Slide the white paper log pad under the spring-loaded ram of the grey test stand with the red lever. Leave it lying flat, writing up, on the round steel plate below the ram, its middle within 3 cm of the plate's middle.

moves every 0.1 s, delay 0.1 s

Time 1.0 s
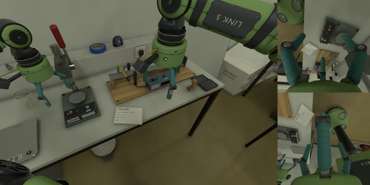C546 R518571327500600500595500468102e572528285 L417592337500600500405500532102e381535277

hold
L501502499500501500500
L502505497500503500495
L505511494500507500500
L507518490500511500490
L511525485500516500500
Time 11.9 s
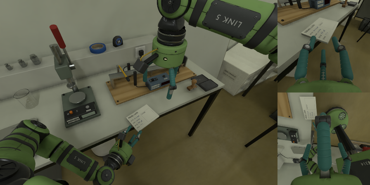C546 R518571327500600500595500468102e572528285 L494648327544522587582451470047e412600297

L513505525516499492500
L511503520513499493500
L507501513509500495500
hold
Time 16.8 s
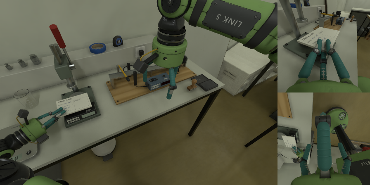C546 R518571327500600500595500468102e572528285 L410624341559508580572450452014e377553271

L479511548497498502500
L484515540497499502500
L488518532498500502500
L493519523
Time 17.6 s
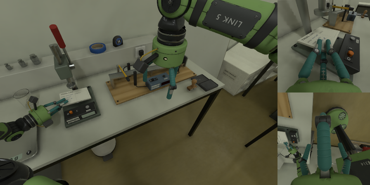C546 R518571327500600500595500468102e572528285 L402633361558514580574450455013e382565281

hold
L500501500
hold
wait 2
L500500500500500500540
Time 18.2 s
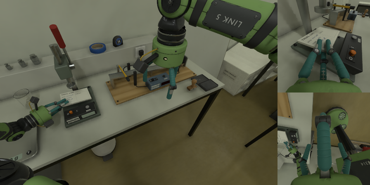C546 R518571327500600500595500468102e572528285 L402634361558514580574450455013e382566282

L500500500500500500540
L500500500500500500540
L500500500500500500525
hold
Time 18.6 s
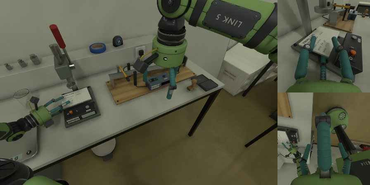C546 R518571327500600500595500468102e572528285 L402634361558514580574450455054e382566282

hold
L500500499
L498499496
L494498491
L487497483
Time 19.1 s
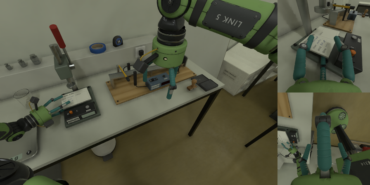C546 R518571327500600500595500468102e572528285 L402634361558514580574450455062e382566282

L482496475
L479491468
L480484464
L484474461
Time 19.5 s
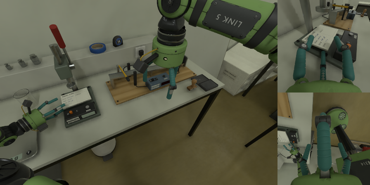C546 R518571327500600500595500468102e572528285 L397632355558514580574450455062e380563279

L488467461e489463472
L493468467e491466472
L496474475
L498484485
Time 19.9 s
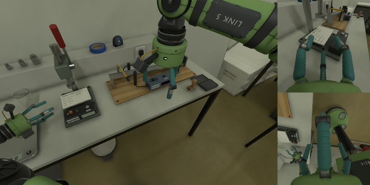C546 R518571327500600500595500468102e572528285 L393624343558514581575450456062e377553271

hold
L500497498
hold
hold
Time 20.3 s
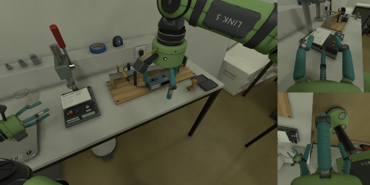C546 R518571327500600500595500468102e572528285 L392620339558514580574450455062e376549268

hold
hold
hold
hold
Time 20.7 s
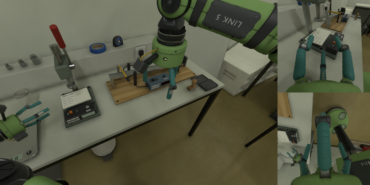C546 R518571327500600500595500468102e572528285 L392620339558514580574450455062e376549268

hold
hold
hold
hold
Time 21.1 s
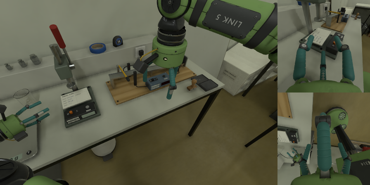C546 R518571327500600500595500468102e572528285 L392620339558514580574450455062e376549268

done
